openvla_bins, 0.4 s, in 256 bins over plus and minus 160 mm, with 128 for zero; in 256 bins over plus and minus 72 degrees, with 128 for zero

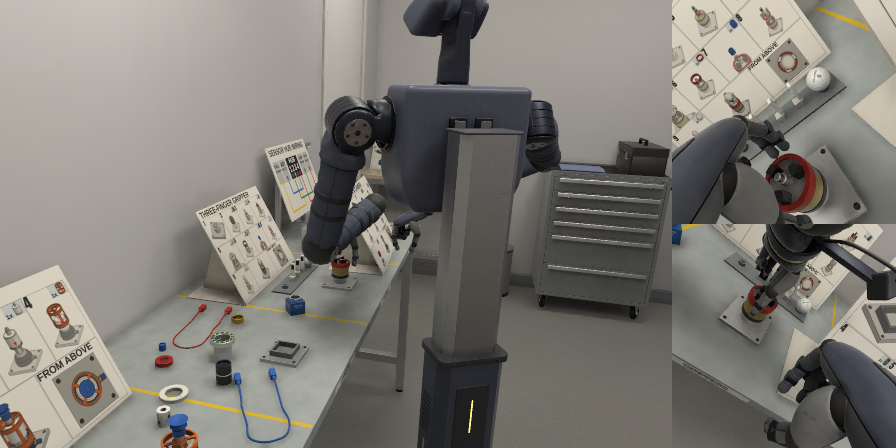R 218 74 1681, -3 96 27, -95 -11 29, 16, tips 15 25 124, 15 69 126, 7 43 74, -10 40 66, -21 39 60. L 16 116 1672, -3 96 27, 95 11 -30, 70, tips 15 -4 124, 24 -89 125, 6 -89 126, -10 -40 66, -21 -39 60. Base. Camera 632, 2 -96 -26

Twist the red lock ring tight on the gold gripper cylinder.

128 128 128 128 128 128 43 128 128 128 128 128 128 128 128 128 128 128 128 128 128 128 128 128 128 127 129 128 153 128 121 128 128 133 128 128 135 128 128 128 128 128 128 128 128 128 128
